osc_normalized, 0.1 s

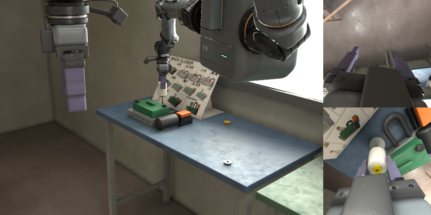R -22 -851 986, 0 0 -100, 17 99 0, 47. L 541 374 1353, 0 0 -100, 0 -100 0, 94. Base. Camera 587 1011 1550, -29 -90 -33, -95 31 1

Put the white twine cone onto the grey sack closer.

[-0.002, 0.004, -0.061, 0.000, 0.000, 0.000, 0.21, 0.000, 0.000, 0.000, 0.000, 0.000, 0.000, -1.00, 0.000, 0.000, 0.000]
